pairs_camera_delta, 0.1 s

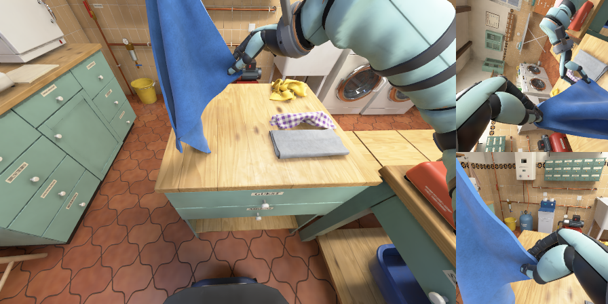R 8 -169 310, -72 43 55, 2 -77 63, 0, tips 14 34 103, 19 46 105, 4 46 104. L -100 -286 162, 2 18 98, -97 25 -2, 0, tips 11 -35 105, 15 -36 103, 5 -39 106. Base. Head -3 34. Camera 1243, 1 -64 -77

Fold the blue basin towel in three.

R: position x=+8 y=-3 z=-9 rotation rx=-0.1 ry=+2.3 rz=-2.6 thumb thumb_x=+1 thumb_y=+13 thumb_z=-5 index index_x=-1 index_y=-10 index_z=-4 middle middle_x=+0 middle_y=-3 middle_z=-1 | L: position x=-7 y=+4 z=-3 rotation rx=-2.7 ry=-3.3 rz=-4.7 thumb thumb_x=+4 thumb_y=-22 thumb_z=-9 index index_x=+1 index_y=+7 index_z=-3 middle middle_x=-1 middle_y=+7 middle_z=-4 | head pan=+0.0 tilt=+0.1
